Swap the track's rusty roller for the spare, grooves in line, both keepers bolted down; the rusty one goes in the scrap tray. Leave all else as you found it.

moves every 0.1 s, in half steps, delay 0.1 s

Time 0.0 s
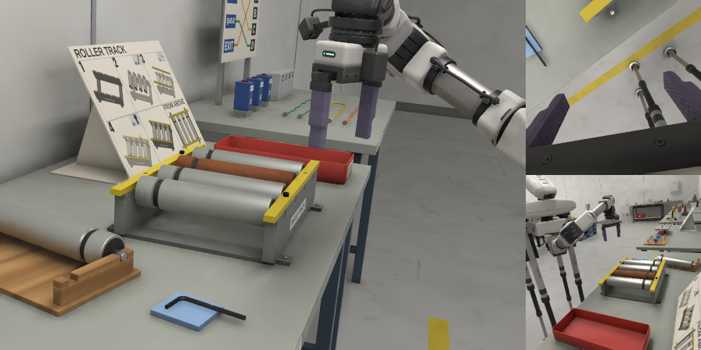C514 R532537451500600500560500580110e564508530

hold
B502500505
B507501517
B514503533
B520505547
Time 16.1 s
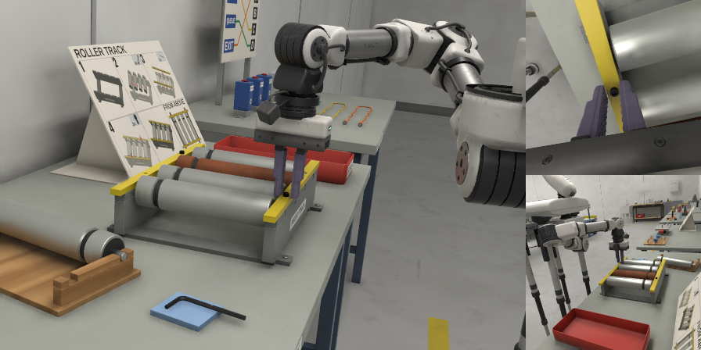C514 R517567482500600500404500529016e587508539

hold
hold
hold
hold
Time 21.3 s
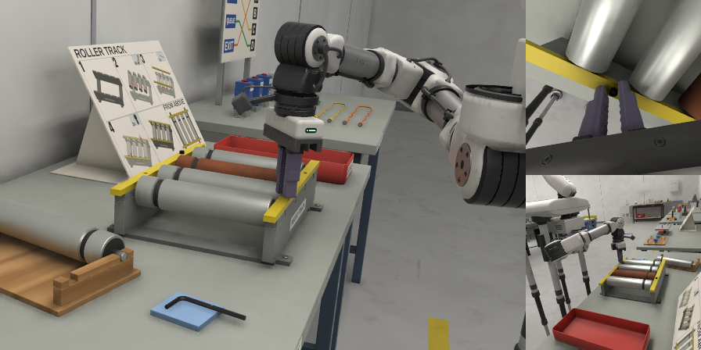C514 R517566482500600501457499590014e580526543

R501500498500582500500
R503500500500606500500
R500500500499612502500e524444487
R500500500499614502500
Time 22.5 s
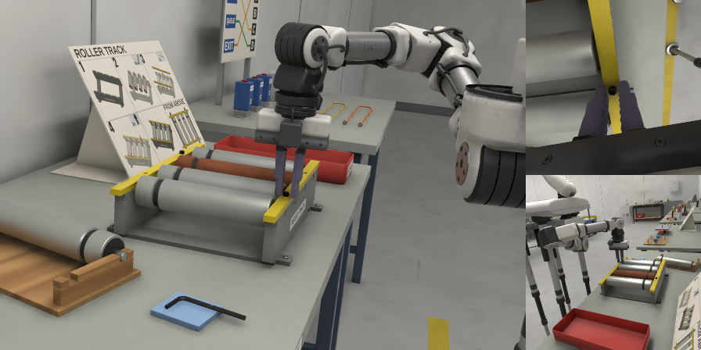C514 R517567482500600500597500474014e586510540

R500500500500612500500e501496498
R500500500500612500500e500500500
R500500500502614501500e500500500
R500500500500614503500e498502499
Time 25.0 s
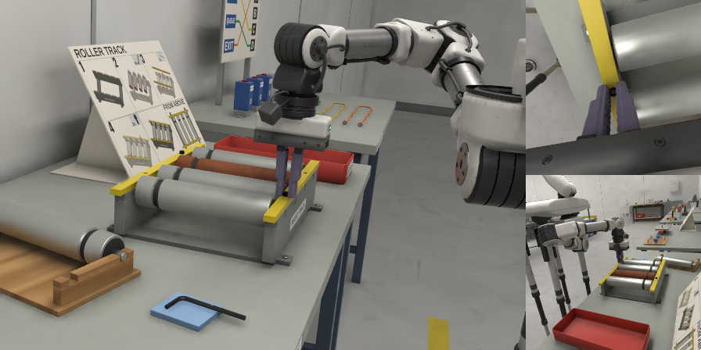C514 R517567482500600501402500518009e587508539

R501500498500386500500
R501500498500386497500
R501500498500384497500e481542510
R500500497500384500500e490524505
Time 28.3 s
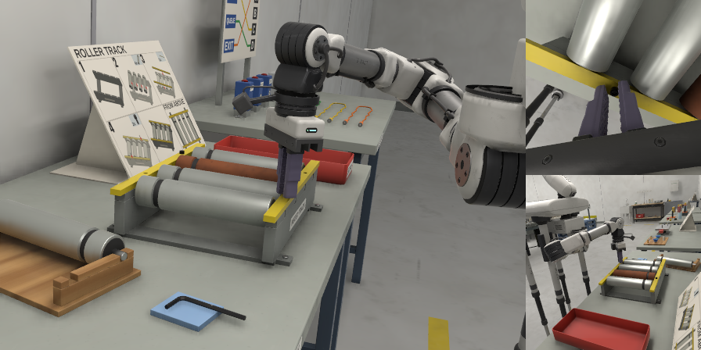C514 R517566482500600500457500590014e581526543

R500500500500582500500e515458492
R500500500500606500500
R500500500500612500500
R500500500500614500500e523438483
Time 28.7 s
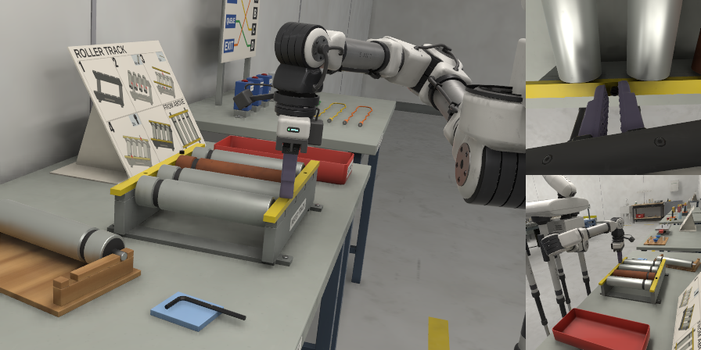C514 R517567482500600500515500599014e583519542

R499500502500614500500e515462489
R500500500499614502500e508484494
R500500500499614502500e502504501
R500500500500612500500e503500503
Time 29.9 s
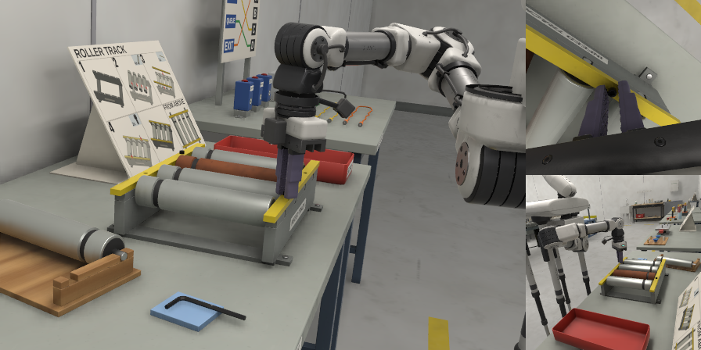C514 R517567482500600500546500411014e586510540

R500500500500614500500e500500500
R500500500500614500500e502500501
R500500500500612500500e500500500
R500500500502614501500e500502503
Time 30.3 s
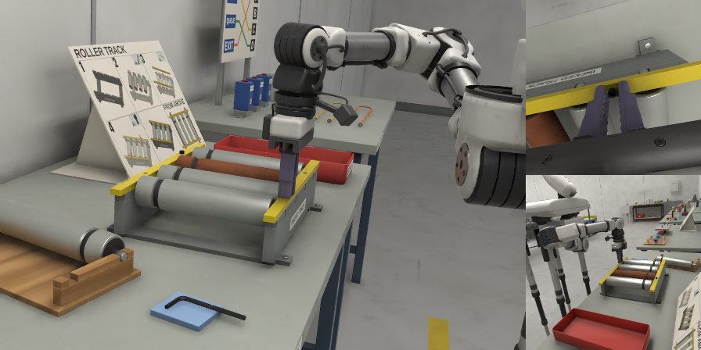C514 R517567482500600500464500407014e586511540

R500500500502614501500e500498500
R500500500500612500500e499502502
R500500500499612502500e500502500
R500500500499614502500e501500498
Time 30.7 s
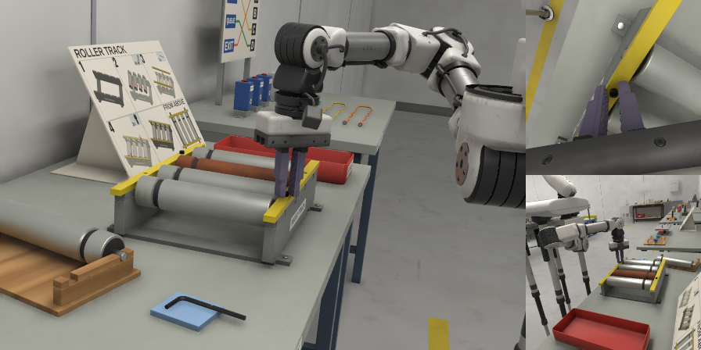C514 R517567482500600500407500463014e586510540

R500500500500612500500
R500502500500576500500
R500500500500532500500
hold
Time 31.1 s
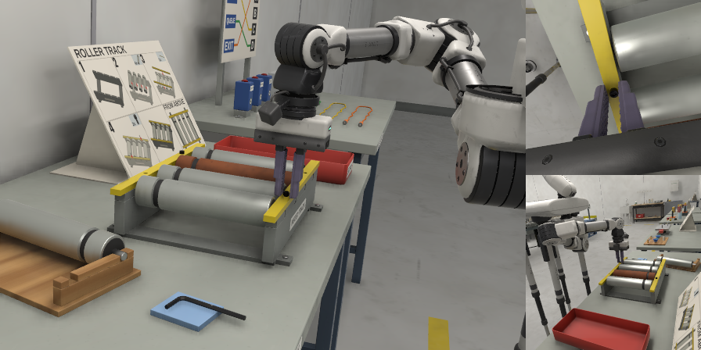C514 R517567482500600501404500528014e587506538

hold
R500500500500498500486
hold
hold
hold
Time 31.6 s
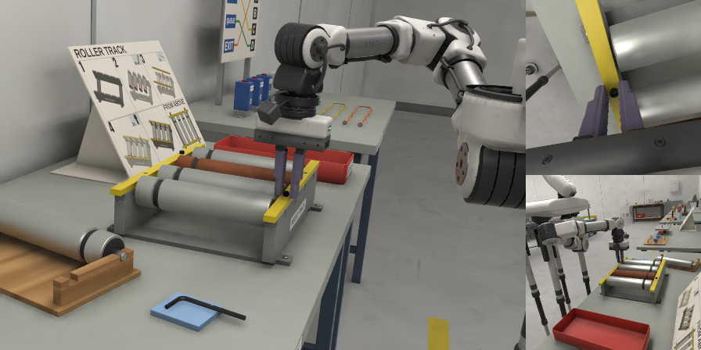C514 R517567482500600500404500528014e588506538

hold
hold
R500500500500498500500
R500500500500462500500e491526511
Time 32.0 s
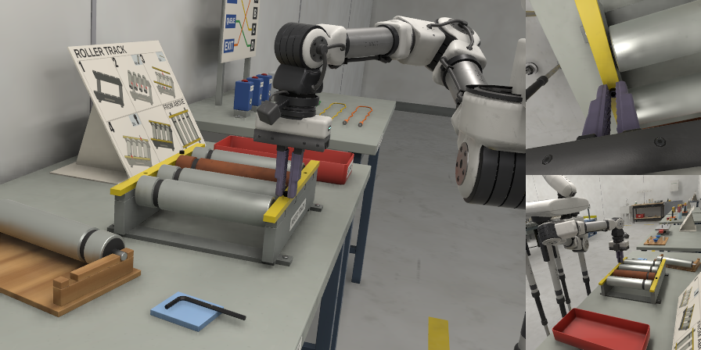C514 R517567482500600500404500528008e588506538

R500500500500418500500
R500500500501394498500
R500500500501388498500e477558517
R500500500500386500500
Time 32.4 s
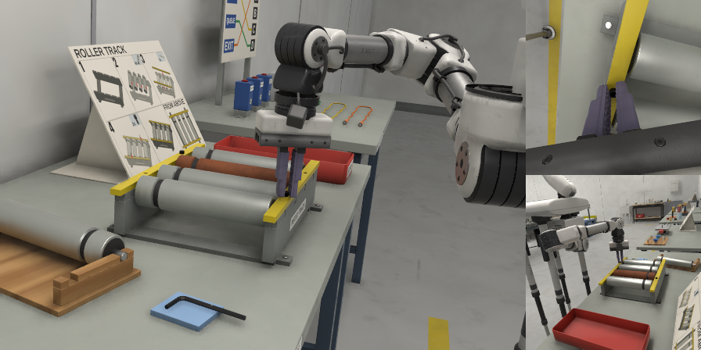C514 R517567482500600501405500469008e585514541

R500500500498386499500e484546510
R498500499498388499500e492518504
R498500499500388500500e497504500
R498500499500386500500e499504502
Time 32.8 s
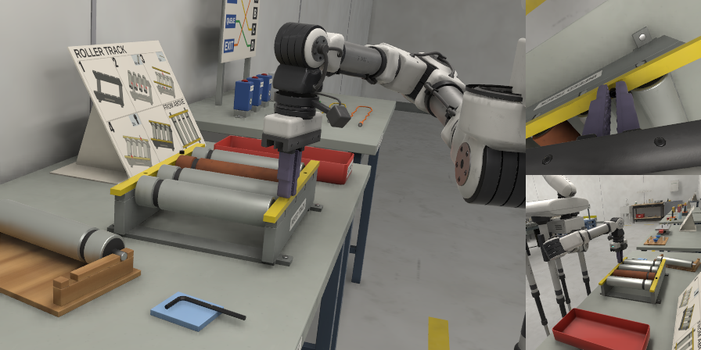C514 R517567482500600500469500405008e582523543

R498500499500386500500e501494498
R498500499500386500500e500500500
R500500497500386500500e500498500
R500500497500386500500e497504500
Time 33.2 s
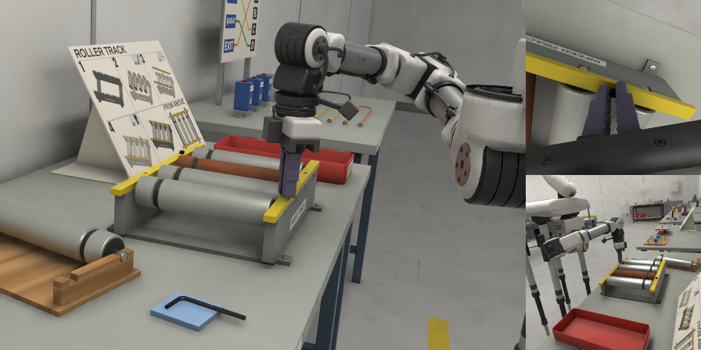C514 R517567482500600501541501409008e582523543

R498500496498388499500e500496500
R498500496498388499500e497502500
R498500496498386499500e502498501
R501500496498386499500e503496500
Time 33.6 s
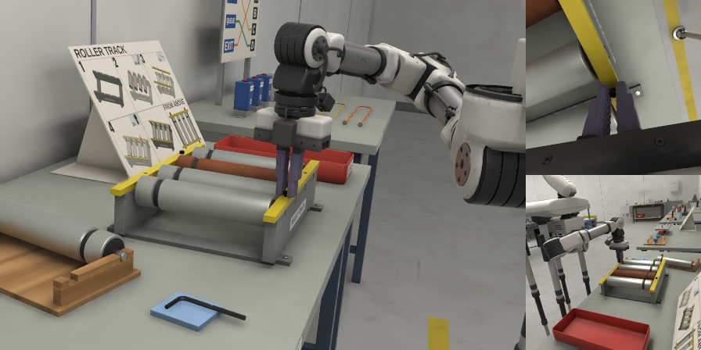C514 R517567482500600501595500469008e581523543

R501500496498386499500e503496500
R501500496498386499500e499504502
R501500496498386499500e497504500
R501500496498386499500e501494498
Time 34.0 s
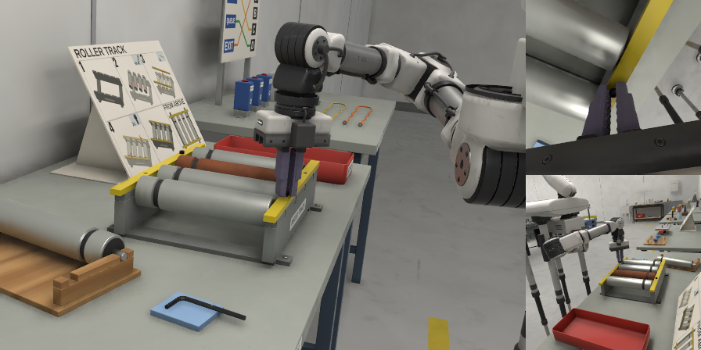C514 R517567482499600501587500550008e582523543

R501500496498386499500e498500499
R501500496500386497500e497498500
R503500497500386497500e494506500
R503500497500388497500
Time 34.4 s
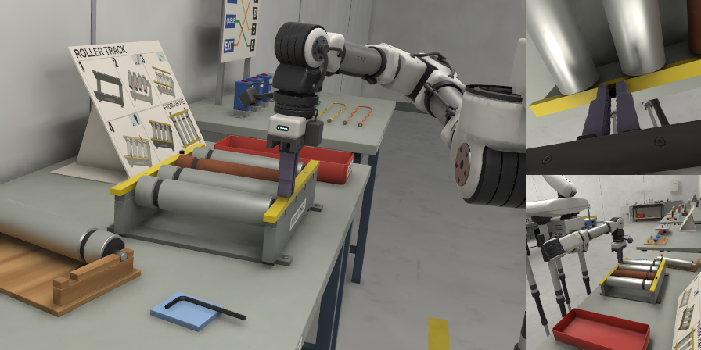C514 R517567482500600501521499598008e582523543

R503500497500390500500
R503500497500424500500
R503500497498468499500
hold
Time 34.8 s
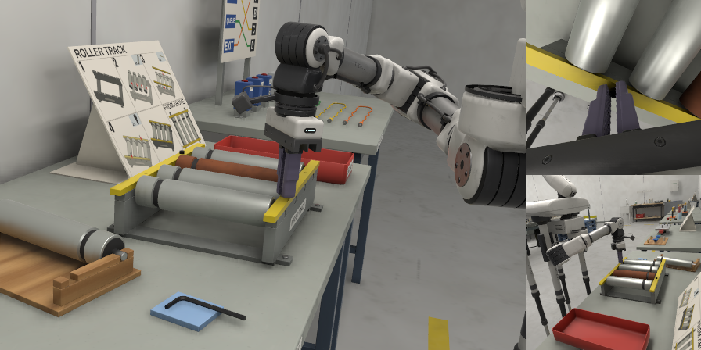C514 R517567482499600501458499591008e579530544

hold
R500500500500500500500
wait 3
R500500500500500500514
R500500500500500500506
hold
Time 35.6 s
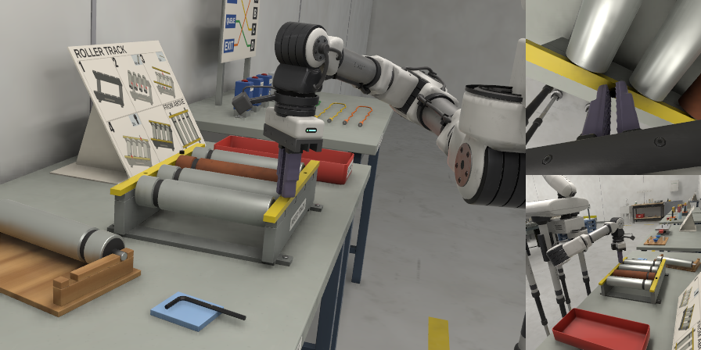C514 R517567482499600500457500590008e579531544

hold
hold
hold
hold
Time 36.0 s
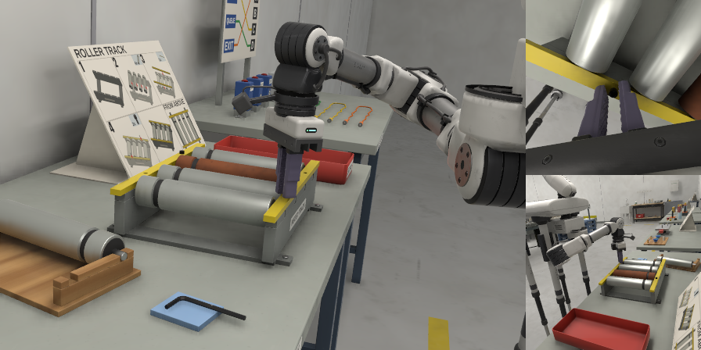C514 R517567482499600500457500590014e579531544

R501500498500530500500e514464496
R501500498500576500500e530424489
R503500500500604500500
R500500500500612500500
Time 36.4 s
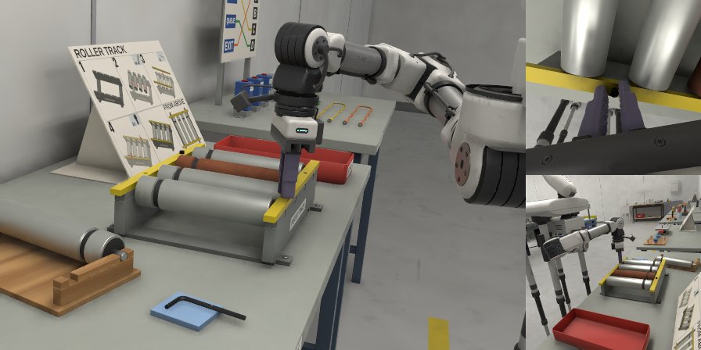C514 R517567482500600501491499600014e581523543

R500500500499614502500e515460489
R500498500499614502500
R500500500499612502500e515464489
R500500500500612500500e503492497
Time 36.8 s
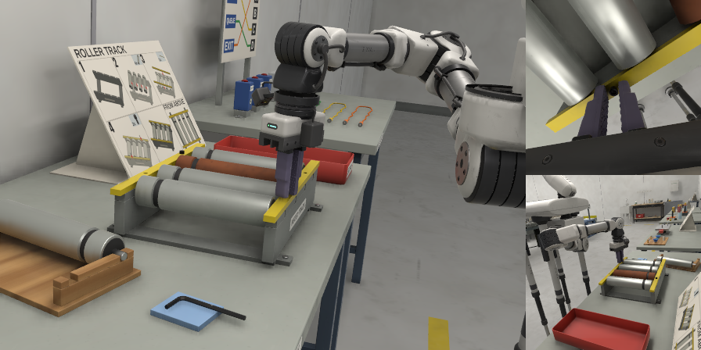C514 R517566482500600501568500574014e585512540

R500500500500614500500e500500500
R500500500499614502500e502504501
R500500500499614502500e502504501
R500500500499612502500e501500498
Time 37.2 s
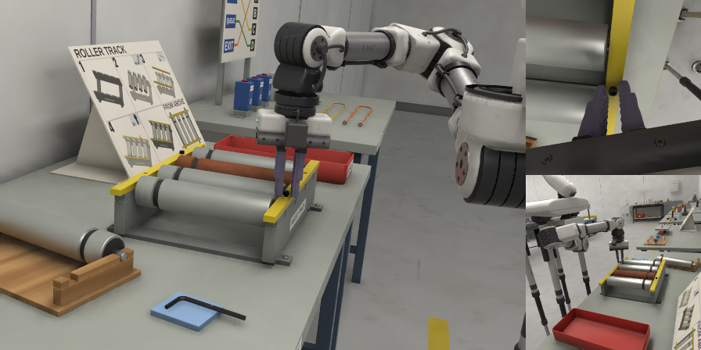C514 R517567482500600500600500499014e586510540

R500500500500612500500e501494498
R500500500500614500500e500498500
R500500500500614500500e497506503
R500500500500614500500e497508503
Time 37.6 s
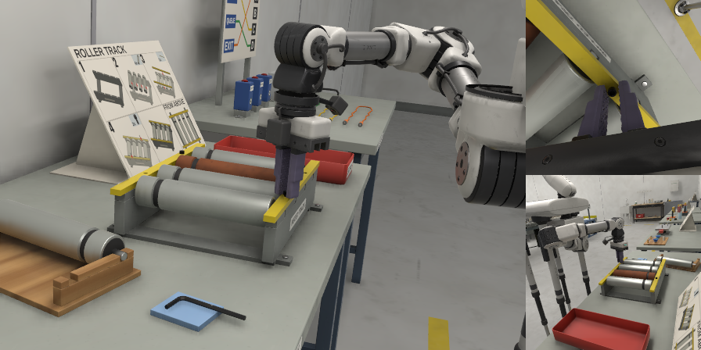C514 R517567482500600500566500425014e586510540

R500500500500614500500e501498498
R500500500502614501500e503492497
R500500500502612501500e501496498
R500500500499612502500e499506502
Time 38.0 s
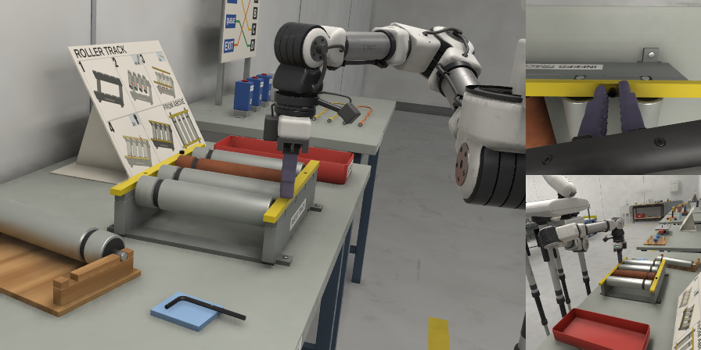C514 R517567482500600501488501401014e586510539

R500502500499614502500e497510503
R500500500500614500500e500496500
R500500500500614500500e501490496
R500500500500614500500e501496498
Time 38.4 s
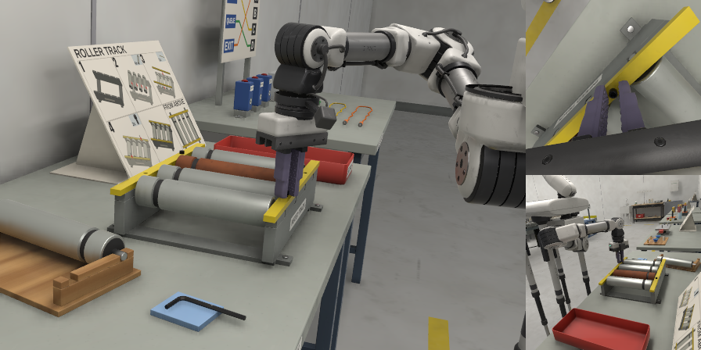C514 R517567482500600500419500442014e586511540

R500502500500612500500e497508503
R500500500500612500500e504488495
R500500500500584500500
R500498500500540500500
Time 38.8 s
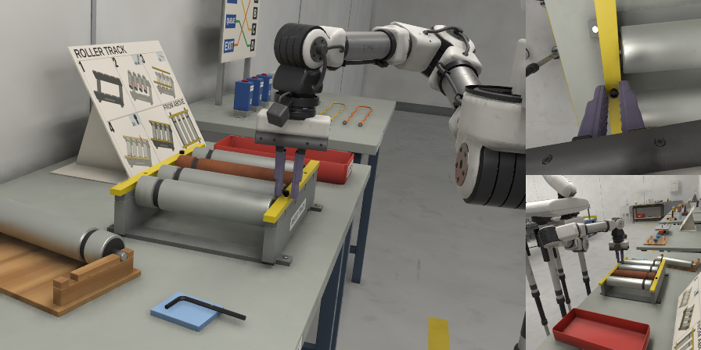C514 R517567482500600500402500519014e586509539

R500500500
hold
R500500500500500500486
hold
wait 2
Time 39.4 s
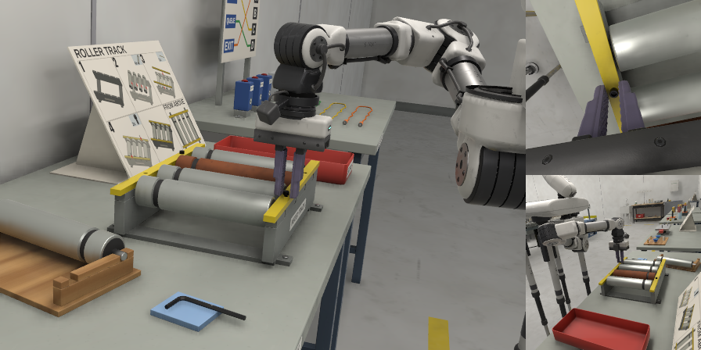C514 R517567482500600500404500528014e587507538

hold
hold
hold
R501500498500470500500
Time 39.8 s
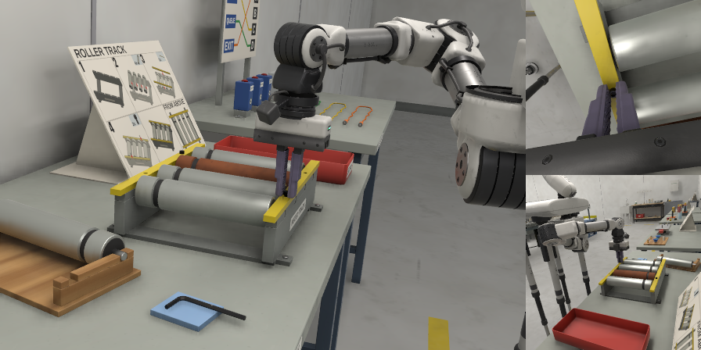C514 R517567482500600500404500528009e587507538

R501500498500426500500
R501500498500396500500
R501500498500386500500e480562520
R501500498500386497500
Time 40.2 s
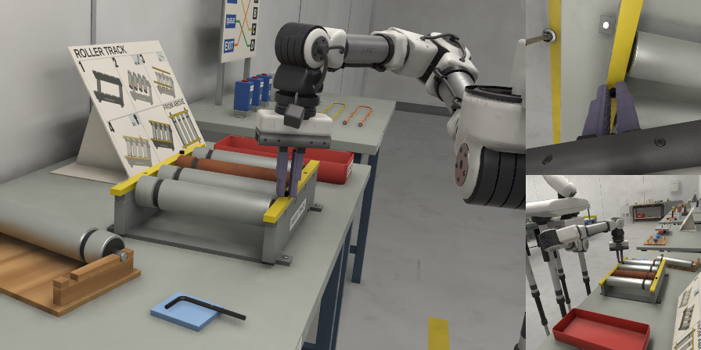C514 R517567482499600501404500474008e585513540

R501500498500386497500
R500500497500386500500e490524505
R500500497500384500500e497510503
R500500497498384499500e502500501
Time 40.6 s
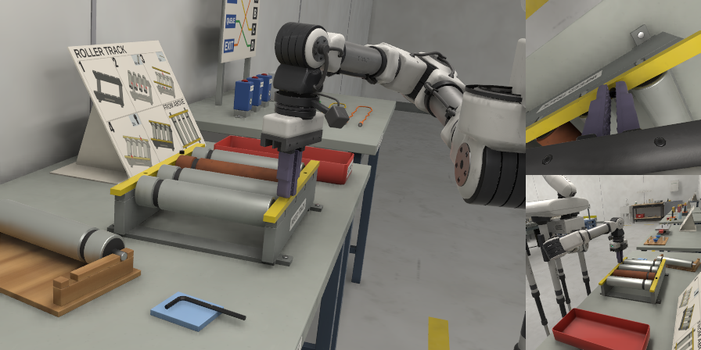C514 R517567482500600501455501411008e582523543

R500500497498386499500e503496500
R500500497500386500500e500500500
R500500497500384500500e497504500
R500500497498384499500e497504500
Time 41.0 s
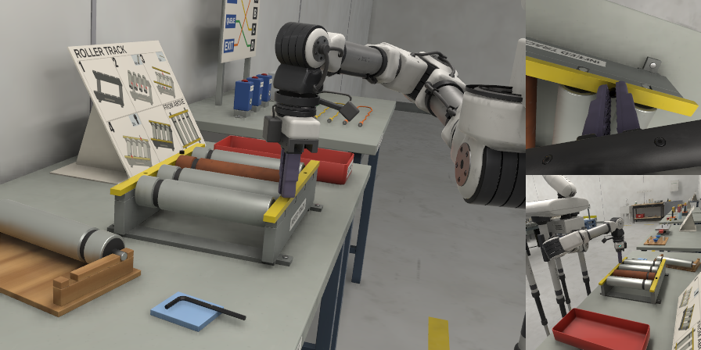C514 R517567482500600501536501407008e582522543

R500500497498386499500e501494498
R500500497498386499500e497504500
R500500497500386500500e498500499
R500500497498384499500e497504500
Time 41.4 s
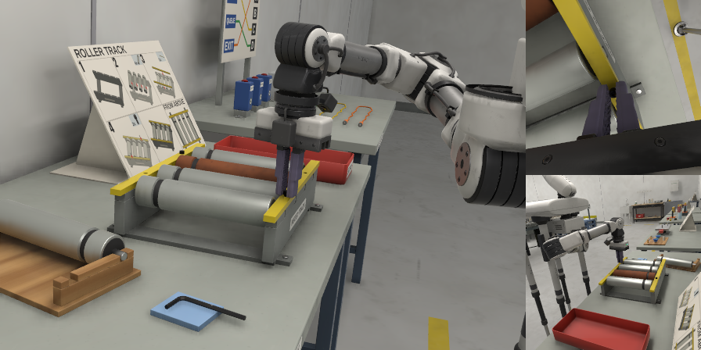C514 R517567482500600501593500464008e582523543

R501500496498384499500e497498497
R501500496500386500500e493508499
R501500496500386500500e500500500
R501500496500384497500e500494500
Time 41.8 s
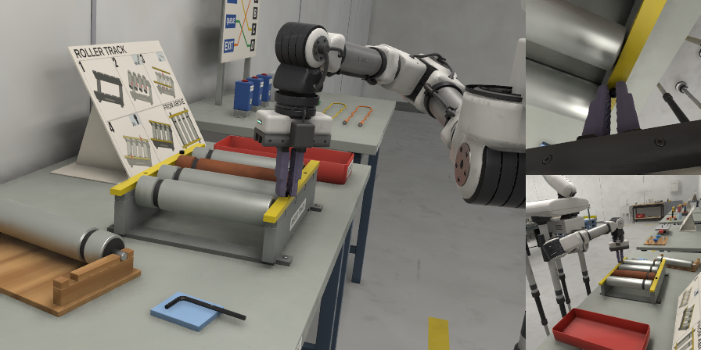C514 R517567482499600501589500545008e582523543

R501500496500384497500e496498499
R501500496500386497500e497498500
R503500497498386499500e502504501
R503500497498384499500
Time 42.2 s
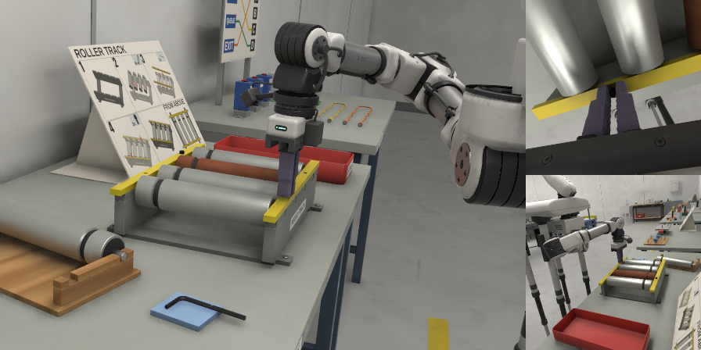C514 R517566482500600501526499597008e582523543

R503500497500386497500
R503500497500414497500
R503500497500458500500
hold
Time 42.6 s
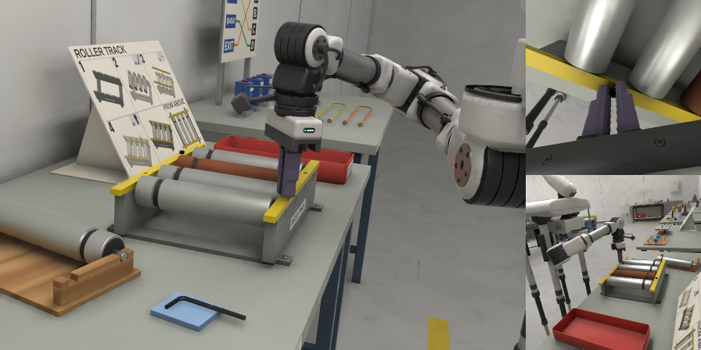C514 R517566482500600501459499591008e579530544

hold
R500500500500500500500
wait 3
R500500500500500500515
R500500500500500500506
hold
hold
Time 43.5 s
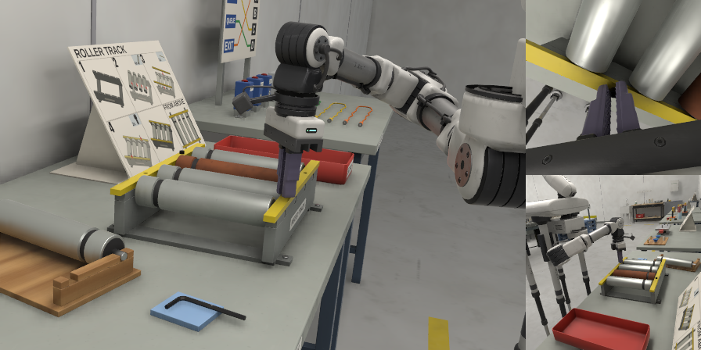C514 R517566482499600501457499590008e578531544

hold
hold
R500500500500506500500
R501500498498542499500e522444492
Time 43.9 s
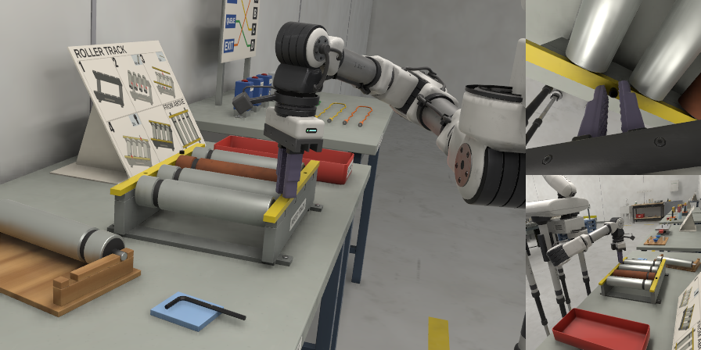C514 R517566482499600501457499590014e578531544

R501500498498584499500
R501498498500608500500e527428486
R500500500500614500500e518452489
R502500501500614500500
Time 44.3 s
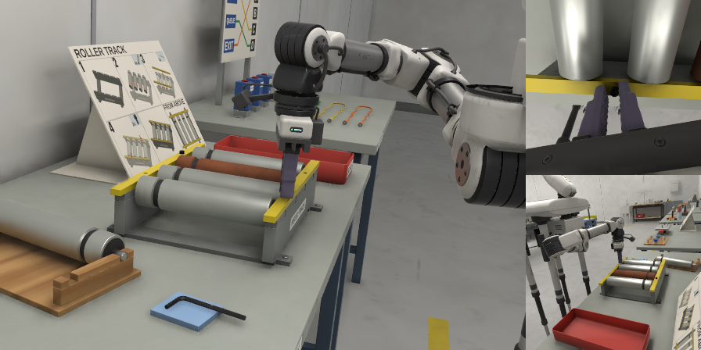C514 R517566482500600500507500600014e583519542

R500500500499614502500
R500500500499612502500e515468489
R500500500499612502500e507494498
R500500500500614500500e501496498
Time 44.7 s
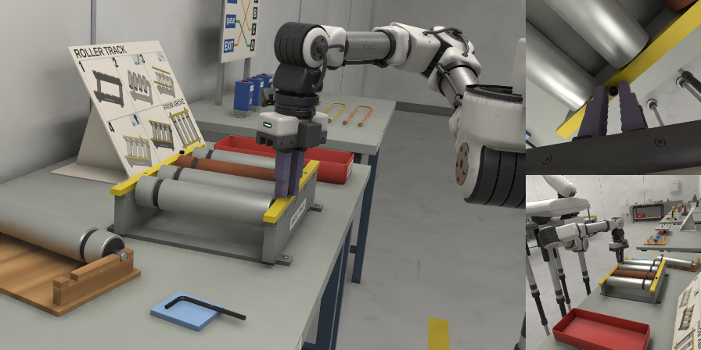C514 R517567482500600500579500561014e586510539

R500500500500614500500e497502500
R500500500502614501500e499504502
R500500500502612501500e498498499
R500500500500612500500e499502502
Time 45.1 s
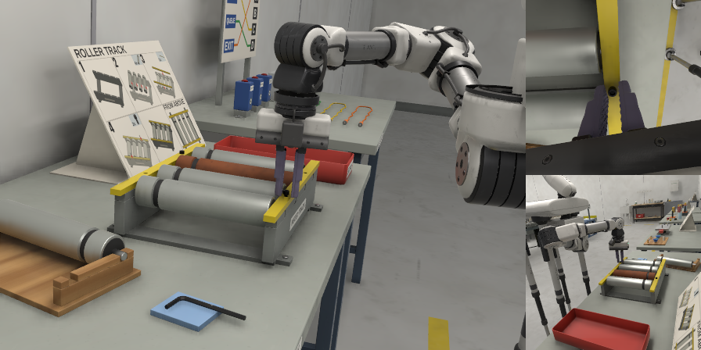C514 R517567482500600500598500482014e586510539

R500500500499614502500e503498500
R499502502499614502500e504502501
R500500500500614500500e500502500
R498500499500614500500e494504500
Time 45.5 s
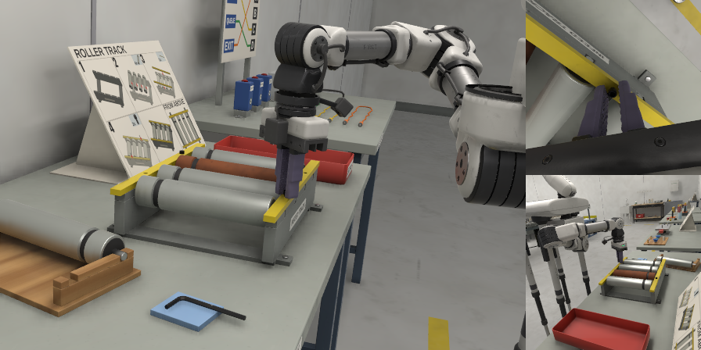C514 R517567482500600500553500415014e587510539

R500500500502612501500e497506503
R500500500500612500500e497506503
R500500500500614500500e500498500
R500500500500614500500e504492498
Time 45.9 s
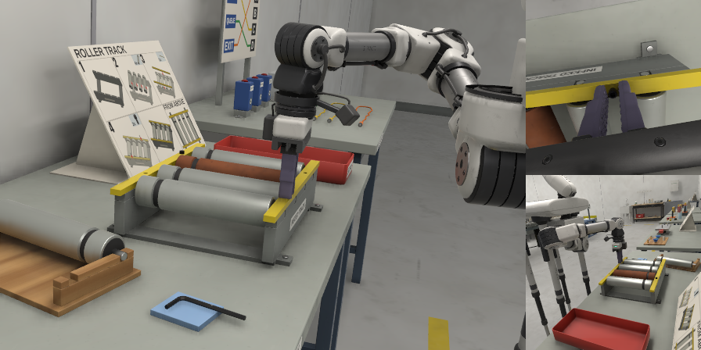C514 R517567482500600500473500404014e586511540

R500500500500614500500e503496500
R500500500500614500500e497508503
R500500500500612500500e497508503
R500500500502612501500e503496500
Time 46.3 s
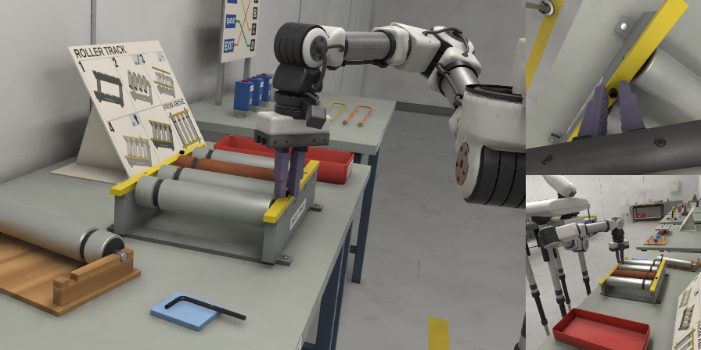C514 R517567482500600500410500456014e586511540

R500500500502608501500
R500502500500572500500
R500500500500528500500
hold
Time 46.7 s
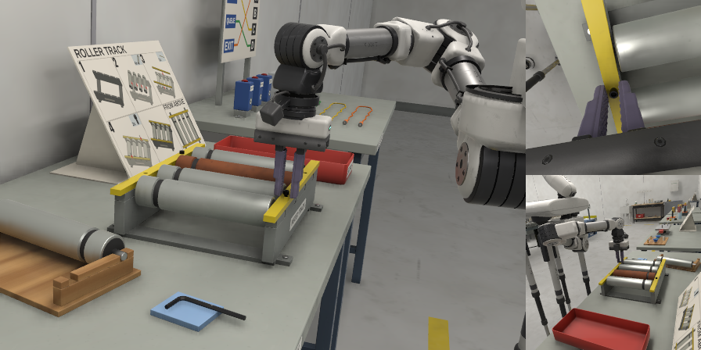C514 R517567482500600501403500526014e587506538

R500500500500500500500
hold
R500500500500500500486
Re499510504
hold
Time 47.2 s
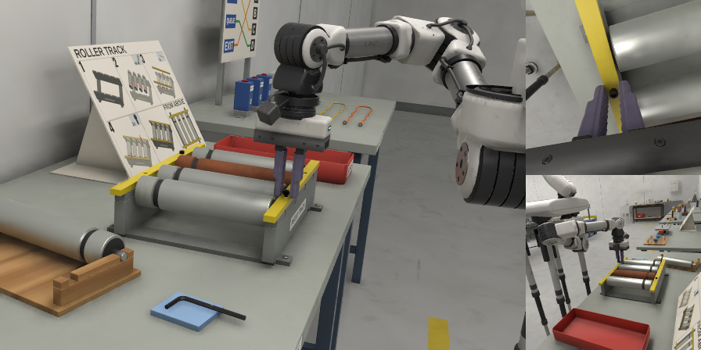C514 R517567482500600501404500528014e587506538

hold
hold
hold
R501500498500494500500
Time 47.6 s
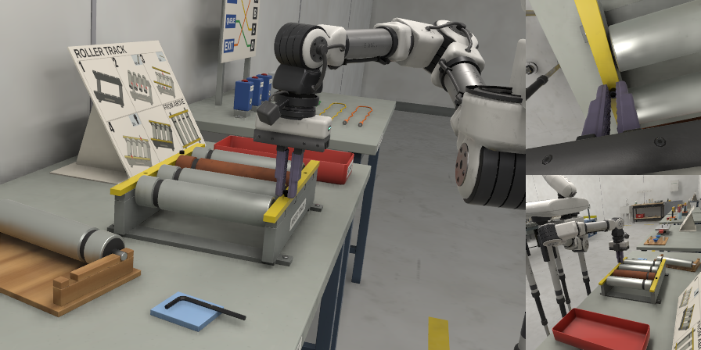C514 R517567482500600501404500528009e587507538

R501500498498458499500
R501500498498416499500
R501500498500392500500
R501500498500386500500
